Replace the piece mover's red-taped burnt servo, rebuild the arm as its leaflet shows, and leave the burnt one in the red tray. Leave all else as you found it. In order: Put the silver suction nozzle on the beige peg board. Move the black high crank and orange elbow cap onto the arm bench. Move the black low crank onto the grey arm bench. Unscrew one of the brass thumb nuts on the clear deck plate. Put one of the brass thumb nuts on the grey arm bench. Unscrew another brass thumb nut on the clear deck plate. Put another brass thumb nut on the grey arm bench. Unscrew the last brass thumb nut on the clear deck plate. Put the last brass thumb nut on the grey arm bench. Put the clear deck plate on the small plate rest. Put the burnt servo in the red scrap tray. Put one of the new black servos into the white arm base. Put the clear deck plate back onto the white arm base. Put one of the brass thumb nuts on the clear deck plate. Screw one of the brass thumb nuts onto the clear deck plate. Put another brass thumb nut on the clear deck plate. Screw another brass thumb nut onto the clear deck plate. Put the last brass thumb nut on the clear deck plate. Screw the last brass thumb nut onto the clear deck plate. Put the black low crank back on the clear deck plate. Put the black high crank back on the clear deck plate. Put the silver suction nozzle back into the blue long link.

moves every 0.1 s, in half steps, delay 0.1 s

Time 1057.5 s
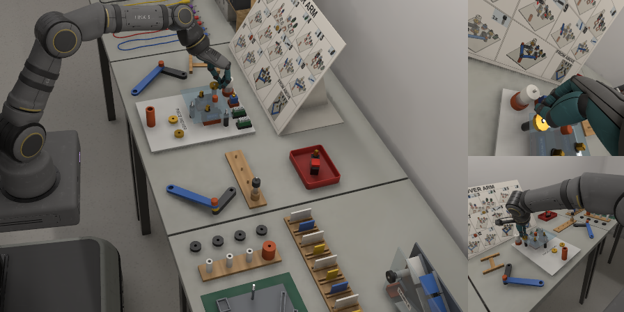C544 R492766591501600500593500463000t520542600i515543603m503547606e400707557

R494500496500530500500
R494502498500530502500i502489495
R494500498500530502500
R494500500500526502500i502488495
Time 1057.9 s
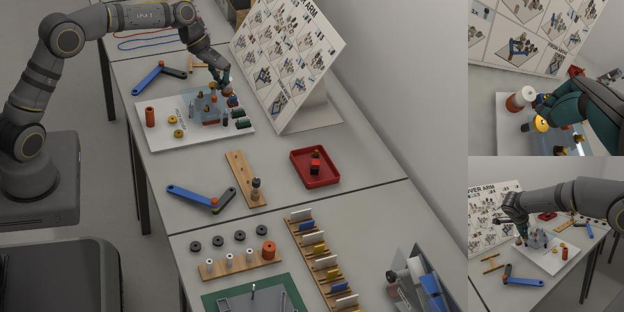C544 R492766591501600500587500451000t519542600i516543604m503545605e401709559

R500498500500494500500
R500498500
Rt495512495
Rm501491496
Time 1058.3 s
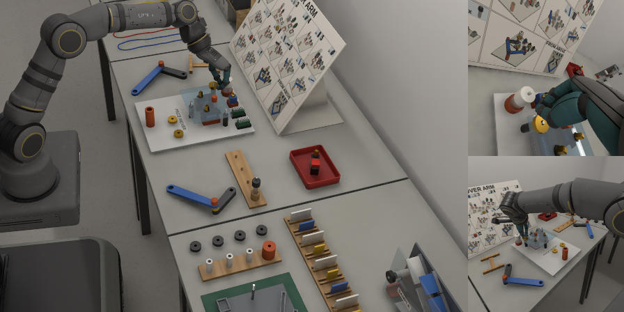C544 R492766591501600500587500451000t518542600i519544605m503544605e402709560

hold
Ri497485493
R498494500t498511494m501491496
R500490500
R500486500
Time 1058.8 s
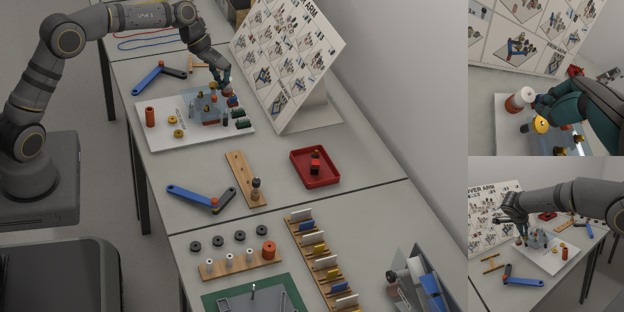C544 R493766591501600500587499451000t518542601i521544605m503544605e402709559

R498482500t500511494m501491495
R498480500i497491496
R498480500t503508496
R498482500t503506497i498493497m502494497
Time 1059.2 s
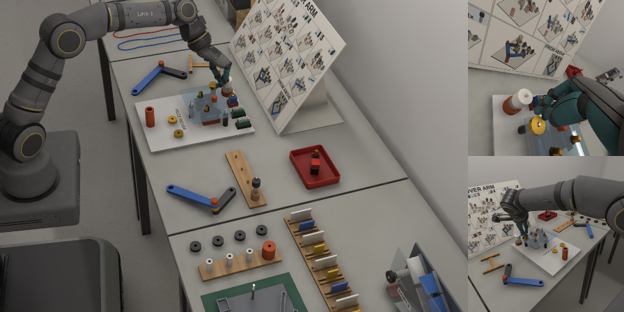C544 R493763590501600500587499451000t512546598i518538602m502541604e402709559

R500484500t505507496i500491495m502494497
R500484500t505508496
R500484500
hold
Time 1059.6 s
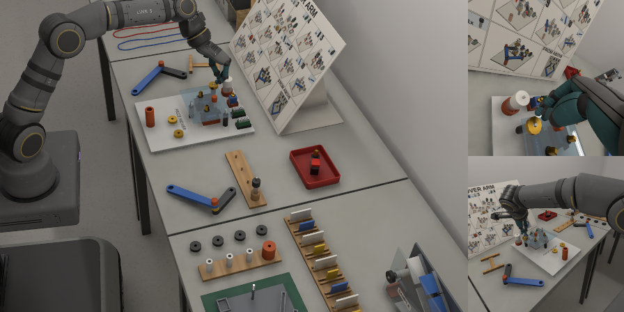C544 R492761591500600500587500451000t511546598i518536602m503540604e402709559

Ri498493497
hold
hold
R498496492500486500500t503508496
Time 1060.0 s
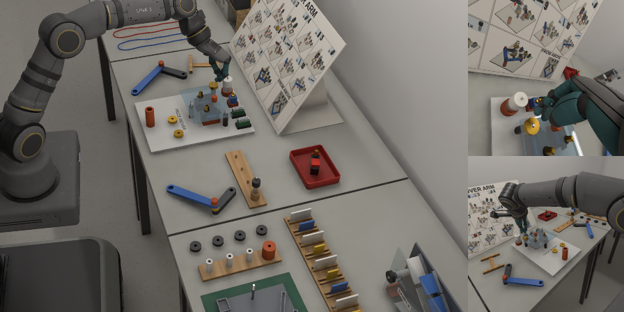C544 R492760591500600500587500451000t512546599i519536603m503539604e402709559

R492494486500472500500t502503499i498497498m501499498
R488492478500460500500t501487504i499509501m500510501
R486490476500456500500t501472506i500523503m500518502
R486490476500454500500t501468506i501522502m499523502
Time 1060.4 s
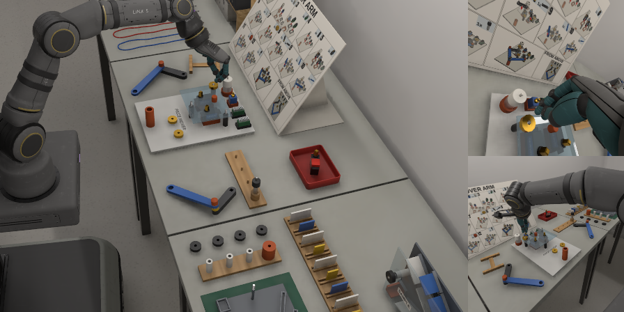C544 R491759589500600500593500464000t512546598i518539603m503542604e400706556

R486490476500454500500i501523503m499519502
R484490476500454500500i499514501m501511500
R484490476500454500500
R484490476500454500500
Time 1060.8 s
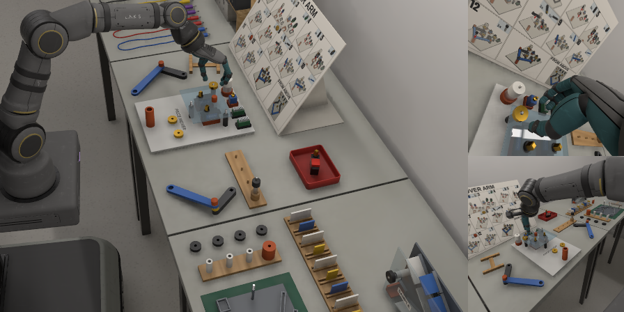C544 R489758586501600500599499487035t513516605i518563606m503563605e395701548

R484490476500454500500
R484490478500454500500
R486490476500454500500
R486490476500454500500
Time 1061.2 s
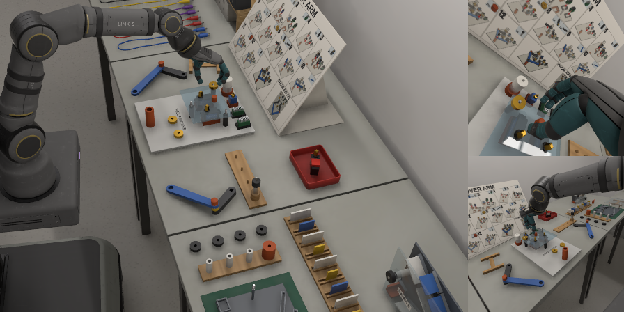C544 R486756582501600500599499515038t513514605i518565606m504564605e391697540

R488490476502454500500
R486492478500454500500
R486492478500452500500
R486492478500452500500
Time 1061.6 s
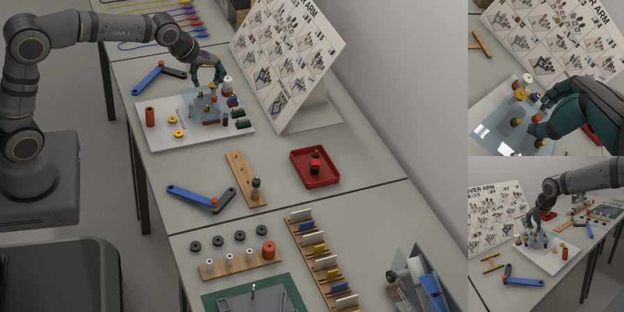C544 R484755579501600500594499535038t513514605i518565606m504564605e389696536

R484492476500452500500
R482496472500454500500
R480498466500454500500
R480502462500454500500
